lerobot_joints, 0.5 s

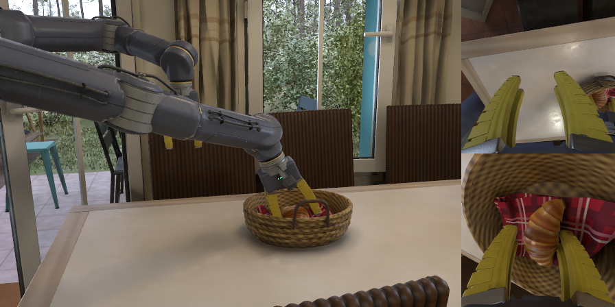R joints 69 -19 -87 17 -140 65 119, 796 113 806, 40 1 -92, -91 4 -40, 74. L joints 92 57 -104 114 -123 93 119, 520 330 961, 1 1 -100, 100 0 1, 60. Camera 503 -939 1225, 11 97 -22, 99 -12 -2
{"right_j1.pos": 68.8, "right_j2.pos": -18.8, "right_j3.pos": -87.1, "right_j4.pos": 17.1, "right_j5.pos": -139.7, "right_j6.pos": 64.7, "right_j7.pos": 119.4, "right_grip.pos": 67, "left_j1.pos": 91.6, "left_j2.pos": 57.0, "left_j3.pos": -104.2, "left_j4.pos": 113.7, "left_j5.pos": -122.8, "left_j6.pos": 93.2, "left_j7.pos": 119.1, "left_grip.pos": 55}

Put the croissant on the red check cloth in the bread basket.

{"right_j1.pos": 69.0, "right_j2.pos": -18.2, "right_j3.pos": -87.3, "right_j4.pos": 18.4, "right_j5.pos": -140.0, "right_j6.pos": 65.3, "right_j7.pos": 119.9, "right_grip.pos": 67, "left_j1.pos": 91.6, "left_j2.pos": 57.0, "left_j3.pos": -104.2, "left_j4.pos": 113.7, "left_j5.pos": -122.8, "left_j6.pos": 93.2, "left_j7.pos": 119.1, "left_grip.pos": 54}
